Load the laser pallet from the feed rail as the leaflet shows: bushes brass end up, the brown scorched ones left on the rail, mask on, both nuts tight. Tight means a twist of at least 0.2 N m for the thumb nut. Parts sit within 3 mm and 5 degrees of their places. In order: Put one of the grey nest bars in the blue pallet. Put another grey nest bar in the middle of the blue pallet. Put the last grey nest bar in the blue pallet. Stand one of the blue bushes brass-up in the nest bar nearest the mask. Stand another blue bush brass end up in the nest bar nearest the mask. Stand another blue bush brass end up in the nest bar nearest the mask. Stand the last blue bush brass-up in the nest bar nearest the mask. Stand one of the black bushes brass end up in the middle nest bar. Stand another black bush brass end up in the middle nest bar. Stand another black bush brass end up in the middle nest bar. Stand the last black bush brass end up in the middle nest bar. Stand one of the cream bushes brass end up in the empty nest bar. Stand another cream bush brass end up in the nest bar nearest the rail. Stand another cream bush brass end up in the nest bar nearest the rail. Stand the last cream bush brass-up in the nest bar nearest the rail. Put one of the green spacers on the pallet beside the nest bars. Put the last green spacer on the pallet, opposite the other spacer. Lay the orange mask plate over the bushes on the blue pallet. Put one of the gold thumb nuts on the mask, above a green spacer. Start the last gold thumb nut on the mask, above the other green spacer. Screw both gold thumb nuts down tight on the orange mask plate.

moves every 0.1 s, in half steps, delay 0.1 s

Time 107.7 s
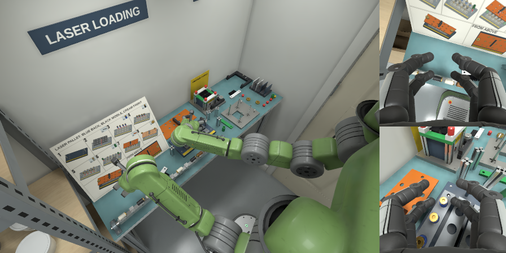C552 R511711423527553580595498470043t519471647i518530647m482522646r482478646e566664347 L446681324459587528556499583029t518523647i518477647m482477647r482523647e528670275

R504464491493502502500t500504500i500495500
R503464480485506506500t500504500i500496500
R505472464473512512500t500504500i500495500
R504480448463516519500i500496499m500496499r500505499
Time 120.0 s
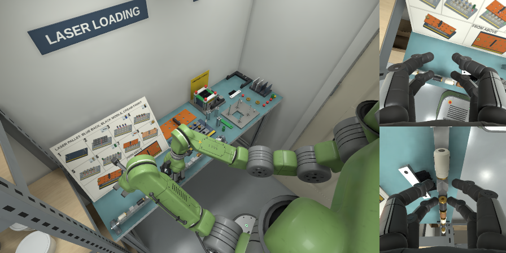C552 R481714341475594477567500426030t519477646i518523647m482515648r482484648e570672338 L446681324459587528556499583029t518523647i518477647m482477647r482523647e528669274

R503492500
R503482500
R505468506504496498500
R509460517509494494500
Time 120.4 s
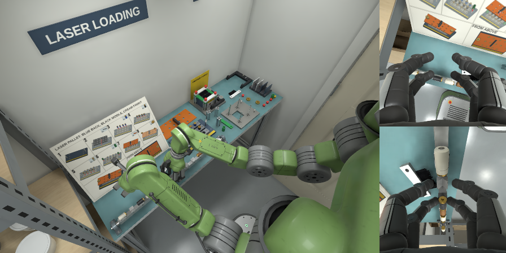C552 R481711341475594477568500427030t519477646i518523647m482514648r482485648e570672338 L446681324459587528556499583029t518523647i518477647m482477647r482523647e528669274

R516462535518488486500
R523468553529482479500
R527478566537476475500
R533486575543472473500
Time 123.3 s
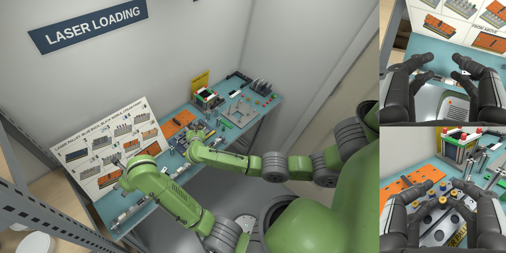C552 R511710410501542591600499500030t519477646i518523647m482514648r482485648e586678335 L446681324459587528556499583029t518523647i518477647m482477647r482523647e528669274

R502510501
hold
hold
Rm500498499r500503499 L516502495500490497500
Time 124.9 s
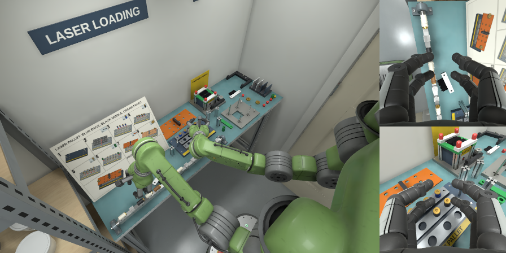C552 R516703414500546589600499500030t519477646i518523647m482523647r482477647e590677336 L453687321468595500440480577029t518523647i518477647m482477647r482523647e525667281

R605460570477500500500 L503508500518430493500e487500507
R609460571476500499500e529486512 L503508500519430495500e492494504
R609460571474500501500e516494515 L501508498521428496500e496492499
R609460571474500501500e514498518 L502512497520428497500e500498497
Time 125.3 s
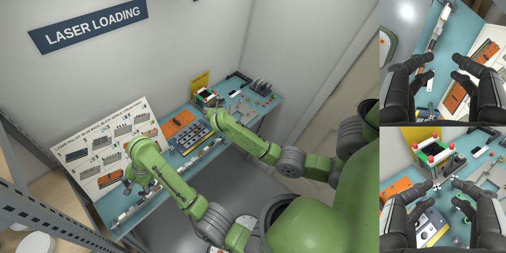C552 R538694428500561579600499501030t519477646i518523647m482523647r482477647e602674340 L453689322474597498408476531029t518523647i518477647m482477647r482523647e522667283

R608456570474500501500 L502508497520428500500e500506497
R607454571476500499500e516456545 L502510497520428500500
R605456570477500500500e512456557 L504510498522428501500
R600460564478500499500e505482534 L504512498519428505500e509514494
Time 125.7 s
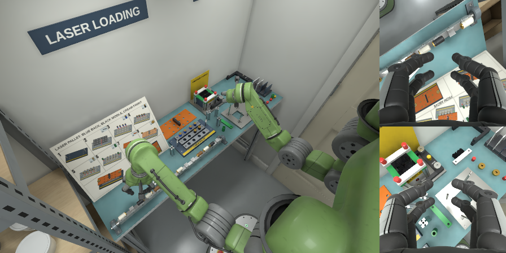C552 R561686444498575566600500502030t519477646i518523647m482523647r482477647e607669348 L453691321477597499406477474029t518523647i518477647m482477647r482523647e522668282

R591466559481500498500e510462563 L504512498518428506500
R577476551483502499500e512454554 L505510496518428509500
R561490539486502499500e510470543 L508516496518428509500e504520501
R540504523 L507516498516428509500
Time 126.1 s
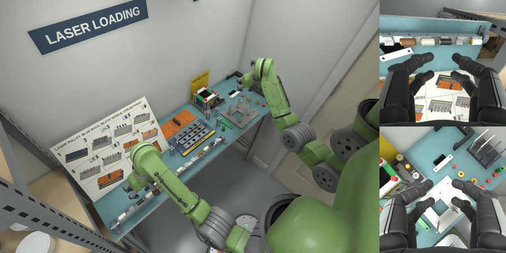C552 R581679457498584553600501502030t519477646i518523647m482523647r482477647e610661360 L454694321472596499436481426029t518523647i518477647m482477647r482523647e524673281

R522514511497500498500 L507514498514428511500
R509512502 L507516498513428513500
L507518498510428513500
L508522496509426514500
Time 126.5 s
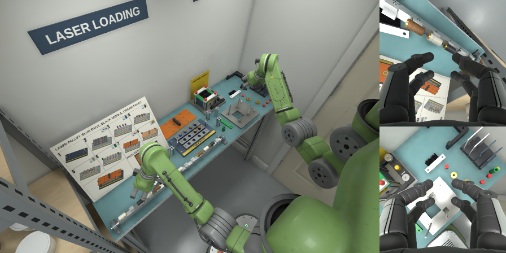C552 R587681461499587550600500502030t519477646i518523647m482523647r482477647e611660364 L455698321466594493486487402029t518523647i518477647m482477647r482523647e527678282

L510526497509428514500
R501500498 L508530499507434513500e502510514
L508532499506440512500e502504511
L508536496503450510500e500504510
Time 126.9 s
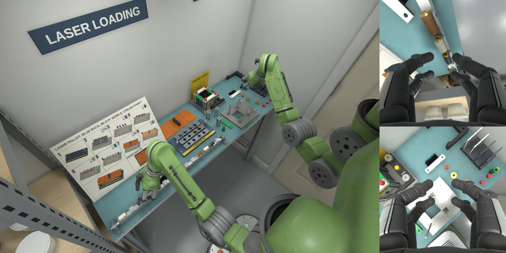C552 R587681461500587550600500502030t519477646i518523647m482523647r482477647e611660364 L457704320464591479540495409029t518523647i518477647m482477647r482523647e527682284

L505540496501462508500
L504536498501476506500
L503528500502488501500
L501514498
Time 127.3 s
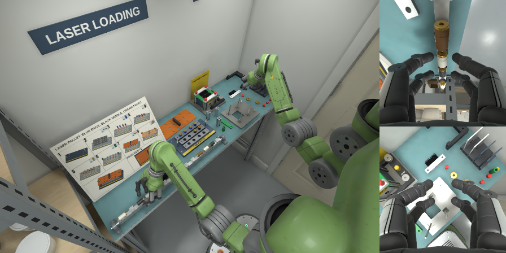C552 R587681461500587550600500502030t519477646i518523647m482523647r482477647e611660364 L458712320466589470566499425029t518523647i518477647m482477647r482523647e528684286

hold
hold
hold
hold
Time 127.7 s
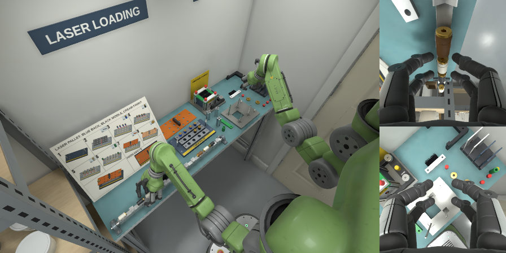C552 R587681461500587550600500502030t519477646i518523647m482523647r482477647e611660364 L458714320467589470567500426029t518523647i518477647m482477647r482523647e528685286

R500498497 L501500498
R498498496
hold
hold
hold
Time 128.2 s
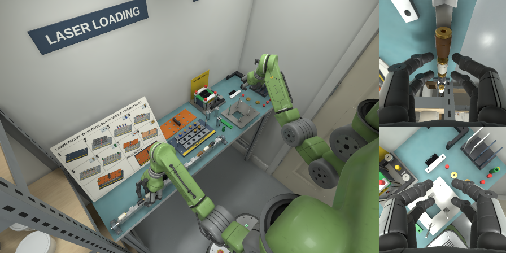C552 R586681460500587550600500502030t519477646i518523647m482523647r482477647e611660364 L458714320467589470567500426029t518523647i518477647m482477647r482523647e528685285

Lm500503501r500497501
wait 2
Lm500504500r500496500
Lm500505500r500496500
Lr500496500
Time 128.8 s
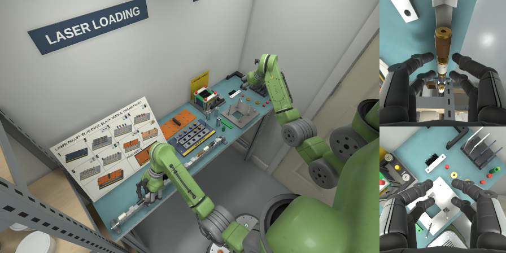C552 R586681460500587550600500502030t519477646i518523647m482523647r482477647e611660364 L458714320467589470567500426029t518523647i518477647m482480648r482520648e528685285

Lm500505499r500496500
Lm500506499r500495499
Lm500506498r500495499
Lm500507498
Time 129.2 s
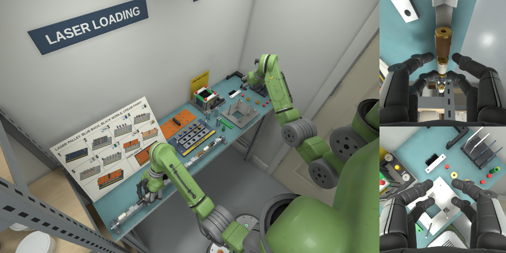C552 R586681460500587550600500502030t519477646i518523647m482523647r482477647e611660364 L458714320467589470567500426029t518523647i518477647m482484648r482515647e528685285

Lr500495499
Lm500507498r500494499
L500498497r500494498
L500492497r500493498
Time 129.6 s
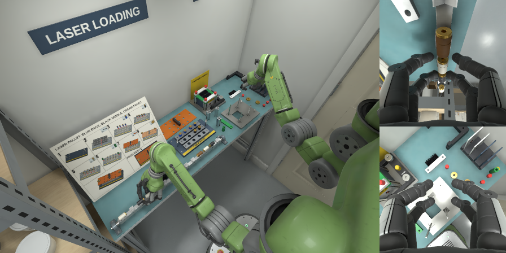C552 R586681460500587550600500502030t519477646i518523647m482523647r482477647e611660364 L458714320467589470567500426029t518523647i518477647m482485648r482514648e528685285

L501482498
L503468502500506497500m500507498
L505456506499514494500
L511454518497528488500
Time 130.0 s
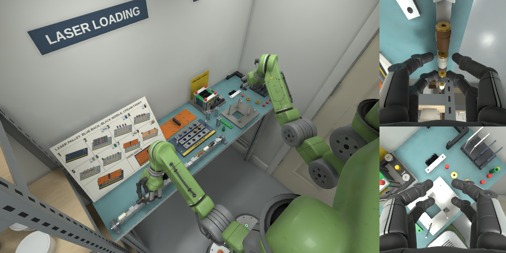C552 R586681460500587550600500502030t519477646i518523647m482523647r482477647e611660364 L458710320467589470566499424029t518523647i518477647m482485648r482514648e527683286

L515458529493542482500
L518468539491554478500
L522478547488564476500
L524486548485568476500
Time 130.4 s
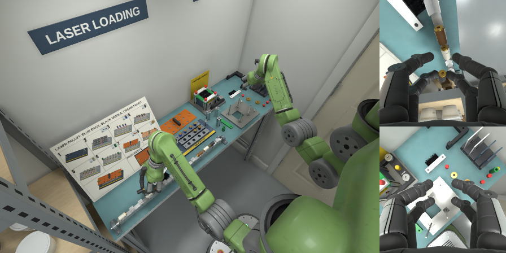C552 R586681460500587550600500502030t519477646i518523647m482523647r482477647e611660364 L461702327470592476539489409029t518523647i518477647m482486648r482514648e526674288

L525490549484568478500
L525492549485568481500
L527494551484568485500
L527496551483568487500
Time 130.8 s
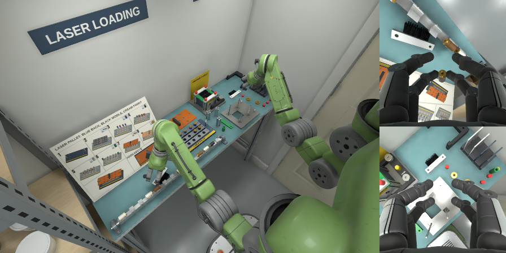C552 R586681460500587550600500502030t519477646i518523647m482523647r482477647e611660364 L466700338474594479486474404029t518523647i518477647m482486648r482514648e526667293

L530496550483568487500
L530496550483568487500
L531498551481568488500
L531498551480570490500
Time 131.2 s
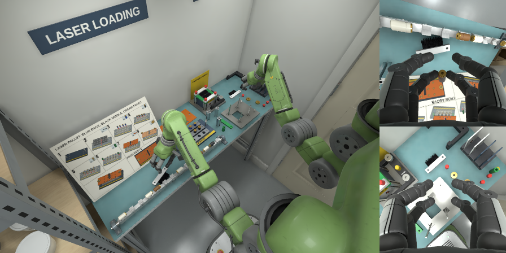C552 R586681460500587550600500502030t519477646i518523647m482523647r482477647e611660364 L472699350473594479438466429029t518523647i518477647m482486648r482514648e527662299

L530498550480570490500
L530498550480568490500
L530498550479566491500
L530498550476568495500
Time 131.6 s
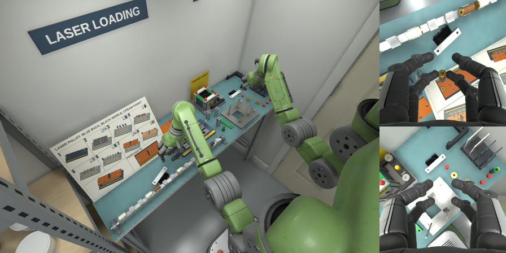C552 R586681460500587550600500502030t519477646i518523647m482523647r482477647e611660363 L479699362469593479409465477029t518523647i518477647m482486648r482514648e529658306

L528498549475568496500
Re499502502 L528500546474566498500e516472532
L526500545473566499500e516482535
L526500542470566503500e520496533
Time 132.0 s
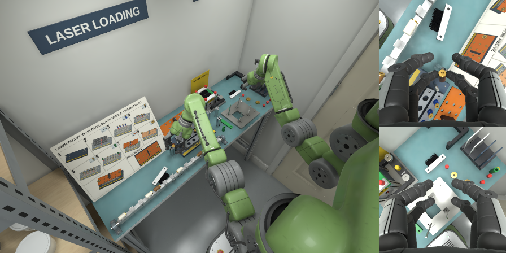C552 R587681460500587550600500502030t519477646i518523647m482523647r482477647e611661364 L485699374462590478410469532029t518523647i518477647m482486648r482514648e532652314

R500498497e498500503 L524502541468564506500e523510533
Re501490498 L524502541469562511500e527510528
Re500490500 L524504538468562516500e531520519
L522504537470562523500
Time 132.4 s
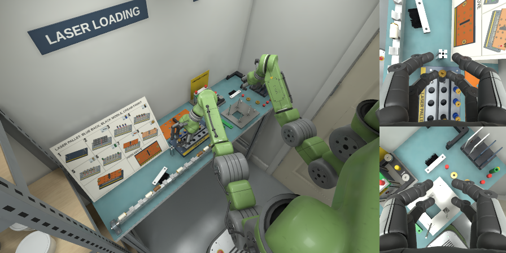C552 R586681461500587550600500502030t519477646i518523647m482523647r482477647e611660363 L490699384447582479439481577029t518523647i518477647m482486648r482514648e538653321

L522508534472562527500
L520510530477556530500
L516516525481550531500
L513518520488542529500
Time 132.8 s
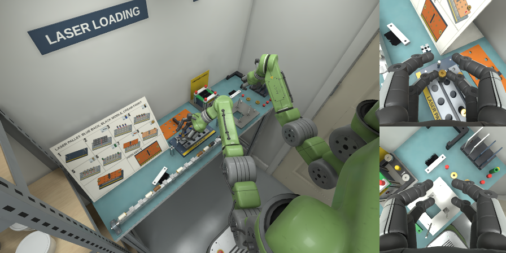C552 R587681461500587550600500502030t519477646i518523647m482523647r482477647e611660363 L494701392426566491482493598029t518523647i518477647m482486648r482514648e545659320

L509518514493532522500
L504520508496520515500
L502522504500512510500
hold
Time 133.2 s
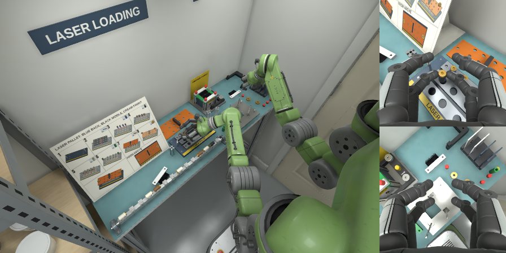C552 R587681460500587550600500502030t519477646i518523647m482523647r482477647e611660363 L496705397415552506508500600029t518523647i518477647m482486648r482514648e549666316

L500502497502502501500
L501498496
L501500496
hold
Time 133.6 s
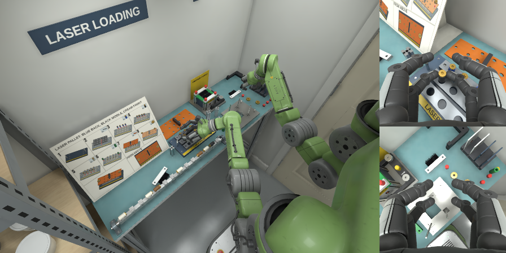C552 R587681461500587550600500502030t519477646i518523647m482523647r482477647e611660363 L496706397414550509510500599029t518523647i518477647m482486648r482514648e549668314

hold
L498498496
L496498495
hold
hold
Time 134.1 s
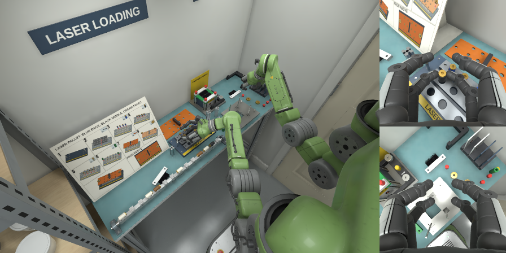C552 R587681461500587550600500502030t519477646i518523647m482523647r482477647e611660363 L496706397414550509510500599029t518523647i518477647m482486648r482514648e549668314

hold
L501502498500500503500
L503506500501500506500
L503508500
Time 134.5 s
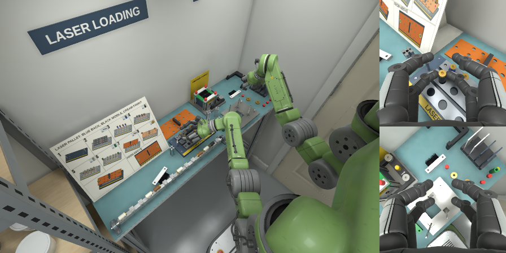C552 R587681460500587550600500502030t519477646i518523647m482523647r482477647e611660363 L496707397413549509510500599029t518523647i518477647m482486648r482514648e549668314

L501508498
L501512496
L501516496
L500514497
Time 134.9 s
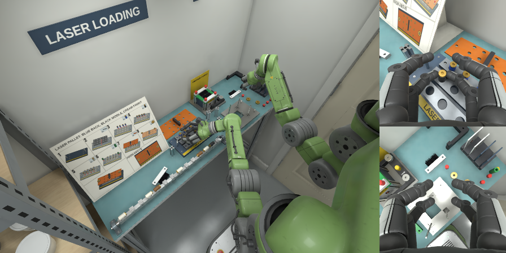C552 R587681461500587550600500502030t519477646i518523647m482523647r482477647e611660363 L496710397413548509510500599029t518523647i518477647m482486648r482514648e550669315

L500510497
hold
hold
Lm500503499r500498499
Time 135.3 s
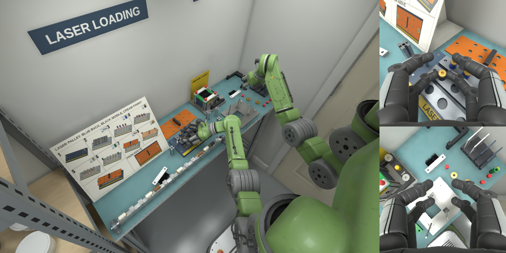C552 R587681460499587550600500502030t519477646i518523647m482523647r482477647e611660363 L496711397413548509510500599029t518523647i518477647m482486648r482514648e550669315

L500500497m500501500r500499500
L500498497t500501500i500499500m500499500r500501500
Lt500502500i500498500m500499500r500501500
Lt500503500i500497500m500498500r500502500
L500494497t500503500i500497500m500497500r500502500
L500486497t500501500i500499500r500502500
L501478496t500499500i500501500m500494499r500506499
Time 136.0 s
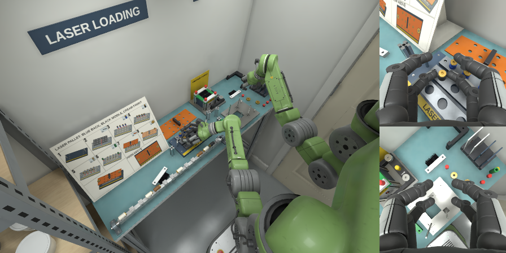C552 R587681461500587550600500502030t519477646i518523647m482523647r482477647e611660363 L496711397413548509510500599036t518526647i518474647m482483648r482516648e550669315

L505470494499498494500t500497500i500503500m500494499r500507499
L510462493501494486500
L520464487502488474500m500498500
L530470480503484460500r500501500
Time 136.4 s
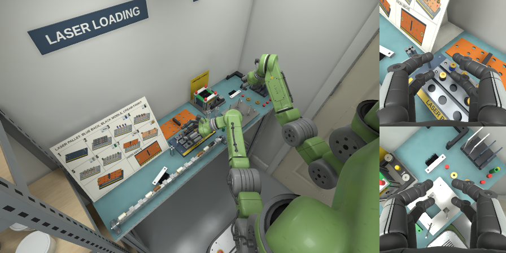C552 R587681460500587550600500502030t519477646i518523647m482523647r482477647e611660363 L498704396417555507507499600031t518523647i518476647m482477647r482523647e550667315

L538474474506480449500
L544480466508478443500
L547482458508478440500
L546482452509478439500
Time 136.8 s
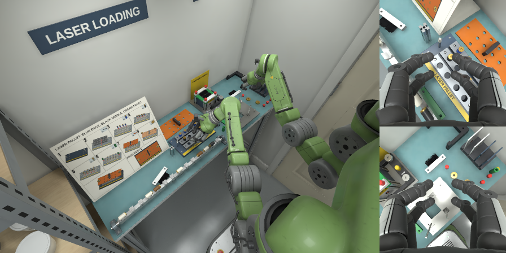C552 R587681461499587550600500502030t519477646i518523647m482523647r482477647e611660363 L508700390443582500491494599030t518523647i518477647m482477647r482523647e547660314

L546484450509478439500
L544490453509478439500
L535500464509476439500
L525510477511472440500
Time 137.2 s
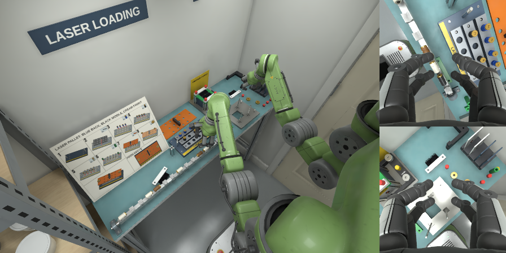C552 R587681460499587550600500502030t519477646i518523647m482523647r482477647e611660363 L519698381484599502473494596030t518523647i518477647m482477647r482523647e542657307

L520520487516468442500
L514530495521466446500
L508536499522468451500
L507540500522470459500
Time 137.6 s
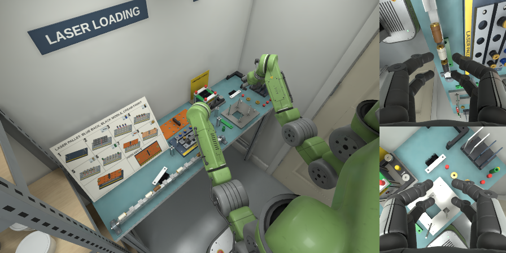C552 R586681461499587550600500502030t519477646i518523647m482523647r482477647e611660363 L524703380523596516449498586030t518523647i518477647m482477647r482523647e535666301

L506542502520476467500
L505540504517480475500
L503536502512486484500
L503528500506492492500
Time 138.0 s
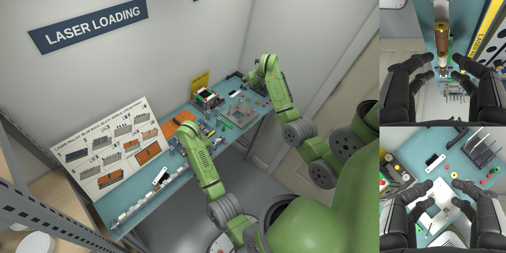C552 R586681460499587550600500502030t519477646i518523647m482523647r482477647e611660363 L526712381540586533436500576030t518523647i518477647m482477647r482523647e534678294

L501514498502496497500
hold
hold
hold
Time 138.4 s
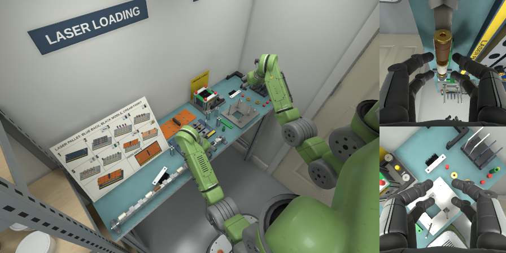C552 R586681461500587550600500502030t519477646i518523647m482523647r482477647e611660363 L526714382541584536434500575030t518523647i518477647m482477647r482523647e533687294

Lm500503501r500497501
hold
Lm500503501r500497501
Lm500505500r500495500
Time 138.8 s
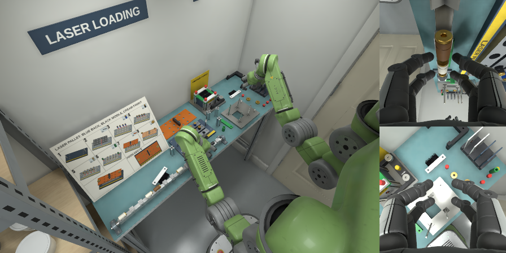C552 R586681460500587550600500502030t519477646i518523647m482523647r482477647e611660363 L526714381541584536434500575030t518523647i518477647m482479648r482521648e533687293

Lm500505499r500495499
Lm500506499r500495499
Lm500505499r500495499
Lm500505499r500495499
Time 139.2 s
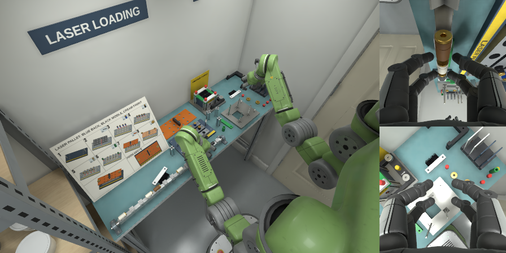C552 R586681460500587550600500502030t519477646i518523647m482523647r482477647e611660363 L526714381541584536434500575030t518523647i518477647m482484647r482516647e533686294

Lm500505499
Lm500505499r500495499
Lm500506498
Lm500507498r500495499
Lr500494499
Lr500494498
L500496497r500493498
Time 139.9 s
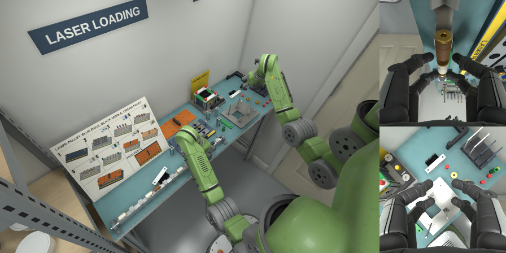C552 R586681460500587550600500502030t519477646i518523647m482523647r482477647e611660363 L526714381541584536434500575030t518523647i518477647m482486648r482514648e533686294

L501488498
L501474498499500502500
L501458498498502503500
L499454502493508512500
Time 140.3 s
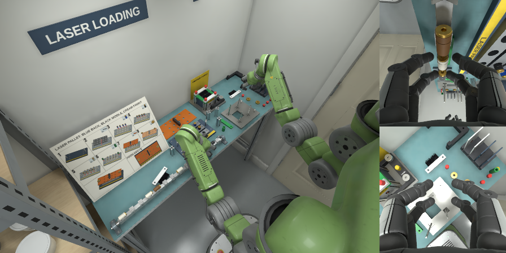C552 R586681460500587550600500502030t519477646i518523647m482523647r482477647e611660363 L526712381540584535434500575030t518523647i518477647m482486648r482514648e533686294

L496458509485518526500
L491470518478526539500
L484486531472532547500
L478500539470534553500
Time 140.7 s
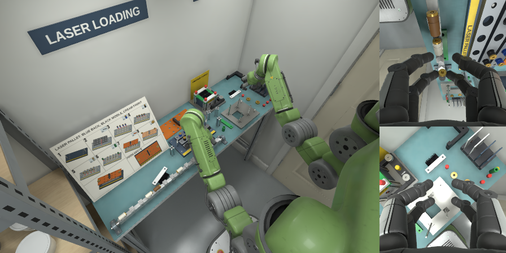C552 R586681460500587550600500502030t519477646i518523647m482523647r482477647e611660363 L524704383527594522444497583030t518523647i518477647m482486648r482514648e533675303

L473506542472532557500
L470508543474530558500
L466506542477528560500
L465504539480528563500
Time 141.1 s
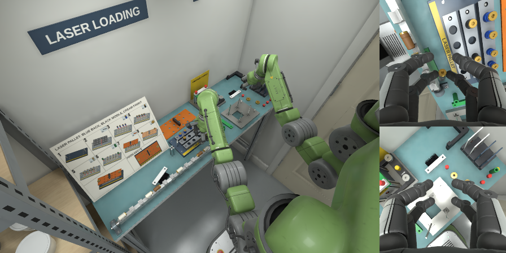C552 R586681461500587550600500502030t519477646i518523647m482523647r482477647e611660363 L517705392490599497467499594030t518523647i518477647m482486648r482514648e538661320

L466500535484526563500
L465496529490526563500
L469492521495524559500
L473494512498520552500
